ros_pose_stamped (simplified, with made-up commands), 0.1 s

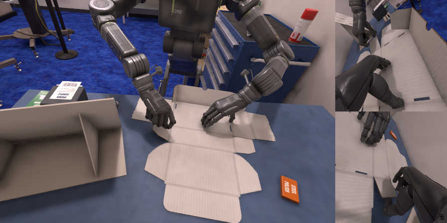R 612 18 33, 25 2 -97, 40 91 12, 28, tips 16 17 107, 16 77 108, 6 43 75, -10 40 66, -21 39 59. L 499 232 15, 3 -2 -100, -33 94 -3, 96, tips 16 11 122, 21 -106 124, 4 -106 125, -13 -107 122, -28 -104 102. Base. Camera 1017 110 503, -72 -11 -69, -23 97 8
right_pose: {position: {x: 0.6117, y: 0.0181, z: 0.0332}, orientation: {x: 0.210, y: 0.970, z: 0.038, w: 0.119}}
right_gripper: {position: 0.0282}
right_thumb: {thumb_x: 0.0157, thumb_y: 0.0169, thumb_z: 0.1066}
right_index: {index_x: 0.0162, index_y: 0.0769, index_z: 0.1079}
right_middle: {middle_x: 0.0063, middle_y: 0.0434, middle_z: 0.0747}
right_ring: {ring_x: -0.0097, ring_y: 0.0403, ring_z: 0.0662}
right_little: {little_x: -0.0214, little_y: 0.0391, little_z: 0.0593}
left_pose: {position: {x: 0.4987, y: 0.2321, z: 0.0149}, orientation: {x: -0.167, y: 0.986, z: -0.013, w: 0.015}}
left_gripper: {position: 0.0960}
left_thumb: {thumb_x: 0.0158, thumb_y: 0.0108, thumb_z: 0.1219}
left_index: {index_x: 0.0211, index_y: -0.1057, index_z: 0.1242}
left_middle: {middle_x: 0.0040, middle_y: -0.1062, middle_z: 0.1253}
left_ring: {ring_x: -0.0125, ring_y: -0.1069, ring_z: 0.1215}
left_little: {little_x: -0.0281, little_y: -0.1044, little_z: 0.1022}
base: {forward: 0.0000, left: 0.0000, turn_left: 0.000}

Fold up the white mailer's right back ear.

right_pose: {position: {x: 0.6094, y: 0.0292, z: 0.0378}, orientation: {x: 0.212, y: 0.970, z: 0.041, w: 0.116}}
right_gripper: {position: 0.0262}
right_thumb: {thumb_x: 0.0191, thumb_y: 0.0193, thumb_z: 0.1057}
right_index: {index_x: 0.0162, index_y: 0.0773, index_z: 0.1080}
right_middle: {middle_x: 0.0063, middle_y: 0.0435, middle_z: 0.0742}
right_little: {little_x: -0.0215, little_y: 0.0391, little_z: 0.0599}
left_pose: {position: {x: 0.4934, y: 0.2334, z: -0.0025}, orientation: {x: -0.166, y: 0.986, z: 0.015, w: -0.002}}
left_gripper: {position: 0.0868}
left_thumb: {thumb_x: 0.0183, thumb_y: 0.0082, thumb_z: 0.1232}
left_middle: {middle_x: 0.0041, middle_y: -0.0992, middle_z: 0.1279}
